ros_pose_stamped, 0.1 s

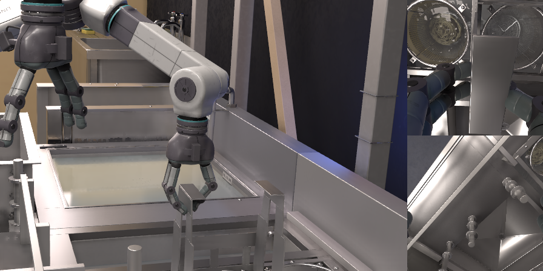R 586 87 1079, 0 0 -100, 0 100 0, 126, tips 0 -75 146, 12 74 147, -12 74 147. L 636 447 863, -1 -1 -100, 71 70 -2, 5, tips 0 13 142, 12 -9 146, -12 -9 146. Camera 1202 -628 1302, -43 87 -24, 89 46 5
right_pose: {position: {x: 0.5861, y: 0.0869, z: 1.0790}, orientation: {x: 0.001, y: -1.000, z: 0.001, w: 0.001}}
right_gripper: {position: 0.1261}
right_thumb: {thumb_x: 0.0000, thumb_y: -0.0749, thumb_z: 0.1456}
right_index: {index_x: 0.0115, index_y: 0.0736, index_z: 0.1467}
right_middle: {middle_x: -0.0115, middle_y: 0.0736, middle_z: 0.1467}
left_pose: {position: {x: 0.6362, y: 0.4472, z: 0.8626}, orientation: {x: -0.387, y: -0.922, z: 0.008, w: 0.002}}
left_gripper: {position: 0.0049}
left_thumb: {thumb_x: 0.0000, thumb_y: 0.0131, thumb_z: 0.1419}
left_index: {index_x: 0.0115, index_y: -0.0089, index_z: 0.1457}
left_middle: {middle_x: -0.0115, middle_y: -0.0088, middle_z: 0.1458}

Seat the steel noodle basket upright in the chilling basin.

right_pose: {position: {x: 0.5858, y: 0.0862, z: 1.0790}, orientation: {x: 0.000, y: -1.000, z: 0.002, w: 0.001}}
left_pose: {position: {x: 0.6350, y: 0.4507, z: 0.8625}, orientation: {x: -0.387, y: -0.922, z: -0.008, w: -0.014}}
left_gripper: {position: 0.0000}
left_thumb: {thumb_x: 0.0000, thumb_y: -0.0059, thumb_z: 0.1321}
left_index: {index_x: 0.0115, index_y: 0.0117, index_z: 0.1354}
left_middle: {middle_x: -0.0115, middle_y: 0.0117, middle_z: 0.1354}
